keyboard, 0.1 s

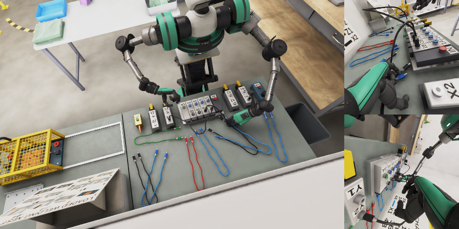R -60 850 493, 44 46 -77, 87 0 50, 11, tips 18 29 106, 17 65 107, 7 43 74, -10 40 66, -21 39 59. L 293 976 457, -18 93 31, 87 1 48, 41, tips 13 -10 118, 14 -88 121, 6 -44 74, -10 -40 66, -21 -39 60. Base. Camera 992, -8 89 45, 100 9 0

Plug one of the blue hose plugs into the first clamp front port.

L> d2 f1 w1 x1
